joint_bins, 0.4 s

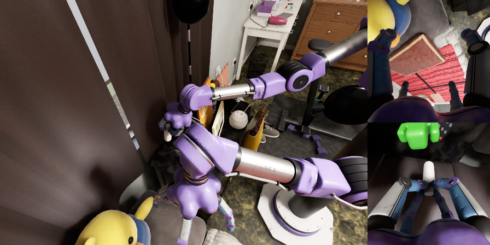R joints 57 -13 33 -3 -77 10, 878 -139 888, 48 -18 -86, 80 48 34, 19, tips 0 -16 177, 17 0 175, 2 23 178, -22 -3 178. L joints 55 -1 60 44 -143 128, 759 298 1007, 8 19 -98, -24 -95 -20, 195, tips 0 110 179, 110 0 179, 0 -110 179, -110 0 179. Camera 743 452 1568, 7 -67 -74, -100 -3 -6

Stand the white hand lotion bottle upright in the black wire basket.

123 125 148 139 107 126 6 128 128 128 129 128 129 127 127 128 128 128 128 128 128 128 128 128 128 255 128 128 128 128 128 128 128 128 128 128 128 128
